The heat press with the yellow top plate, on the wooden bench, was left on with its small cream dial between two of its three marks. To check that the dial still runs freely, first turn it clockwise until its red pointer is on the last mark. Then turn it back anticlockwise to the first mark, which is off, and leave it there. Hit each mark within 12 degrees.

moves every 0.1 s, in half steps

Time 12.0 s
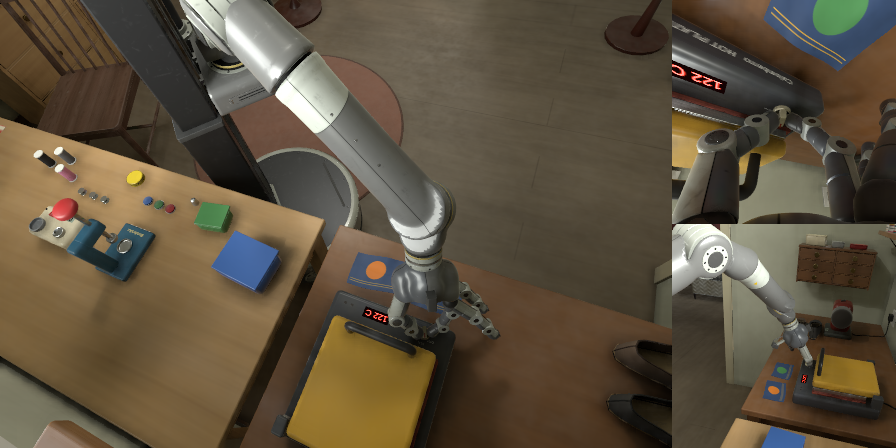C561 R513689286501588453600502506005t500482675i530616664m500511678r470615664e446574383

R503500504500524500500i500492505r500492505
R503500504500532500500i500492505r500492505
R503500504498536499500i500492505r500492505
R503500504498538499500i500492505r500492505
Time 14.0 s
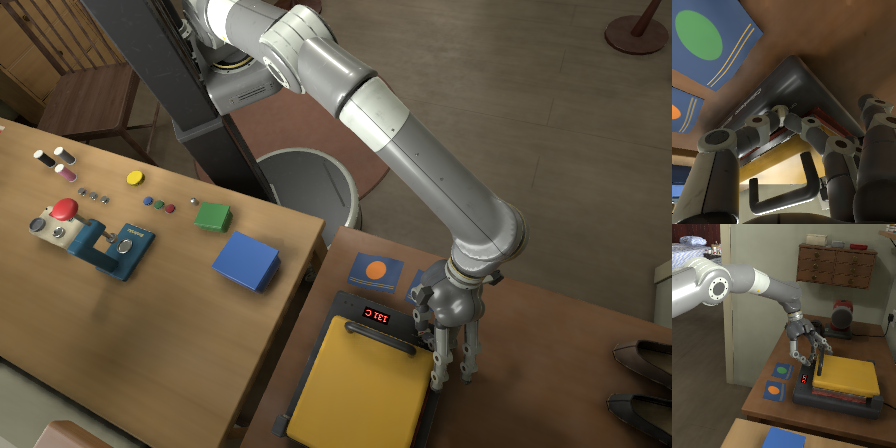C561 R513689286470591470532480407003t500483675i530597676m500509677r470595676e466596384

hold
hold
R488526528505498503500
hold
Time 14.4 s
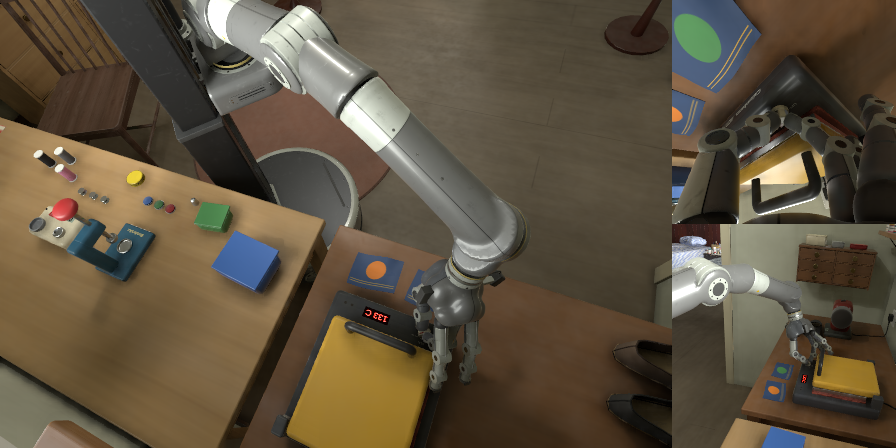C561 R513689287470591470531480407002t500484675i530597676m500510677r470595676e466597384

hold
R485528528501502507500
R484528530498506512500
R483530532499506515500
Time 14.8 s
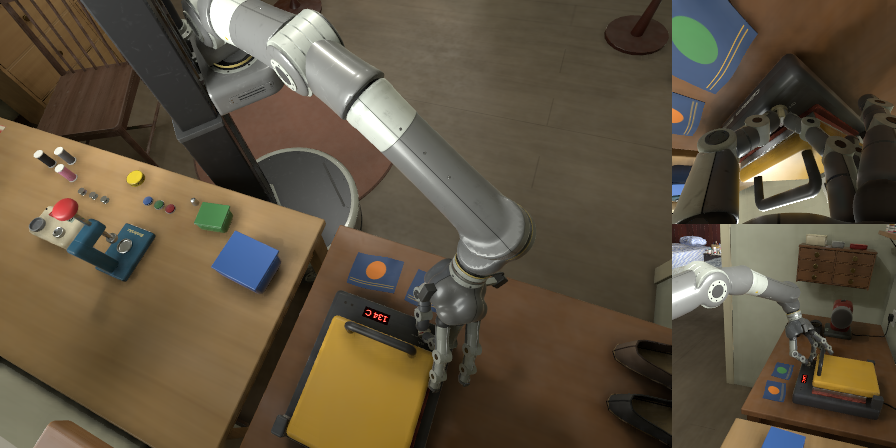C561 R513689286466589469528478406003t500483675i530597676m500509677r470595676e468599385

R483528532501506512500
R481528533503502508500
hold
R480530535503498506500
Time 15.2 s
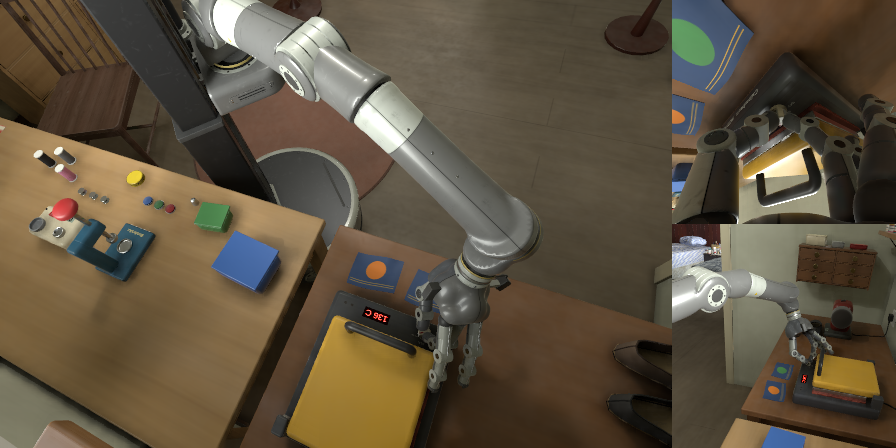C561 R513688286463588469526477406003t500482675i530597676m500508677r470595676e471603386

hold
hold
R479530532506492505500
R479530532508484506500
